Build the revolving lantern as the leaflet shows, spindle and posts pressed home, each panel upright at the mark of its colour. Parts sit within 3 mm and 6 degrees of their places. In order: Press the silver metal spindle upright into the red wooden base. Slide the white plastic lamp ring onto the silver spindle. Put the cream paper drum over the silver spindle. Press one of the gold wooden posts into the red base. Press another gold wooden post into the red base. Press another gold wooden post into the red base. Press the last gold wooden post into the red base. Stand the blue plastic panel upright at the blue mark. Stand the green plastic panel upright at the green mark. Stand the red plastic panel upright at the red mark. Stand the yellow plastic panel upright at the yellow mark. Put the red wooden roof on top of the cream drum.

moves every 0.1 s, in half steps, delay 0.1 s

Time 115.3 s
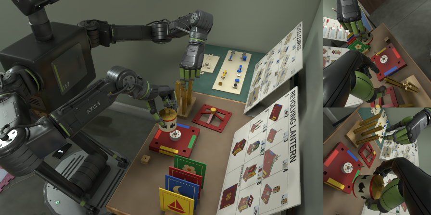C541 R504643407541588477549500587052t516511624i524578625m506577625r490542556l478542551e419614346 L522644456500600499537501593020t515478624i515429626m506457574r490460566l479461559e497630532

R518500546
R518502545
R516506539
R512506530
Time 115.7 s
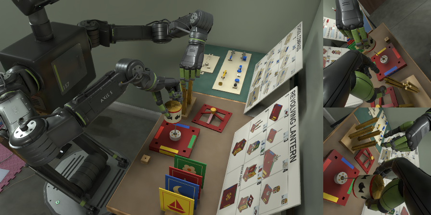C541 R508644417541588477549500587052t516511624i524578625m506577625r490542556l478542551e427613352 L522644456500600499537501593020t515478624i515429626m506457574r490460566l479461559e497630532

R508506520
R506504515e510498509
Re504494505
hold
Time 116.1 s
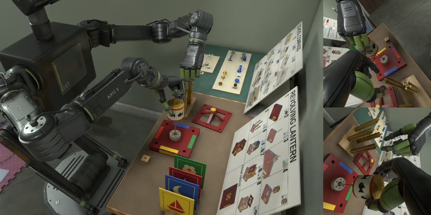C541 R511645421541588477549500587052t516511624i524578625m506577625r490542556l478542551e431613355 L522644456500600499537501593020t515478624i515429626m506457574r490460566l479461559e497630532

R497498499
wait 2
R498500501
R498504501
R497506499501500497500
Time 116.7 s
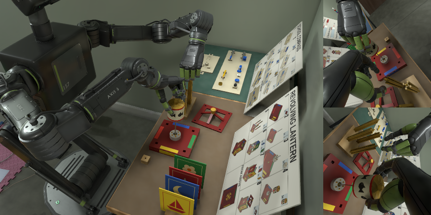C541 R511645421541588477549500587052t516511624i524578625m506577625r490542556l478542551e431612355 L522644456500600499537501593020t515478624i515429626m506457574r490460566l479461559e497630532

R496508500
R496510500
R496512501
R498514501
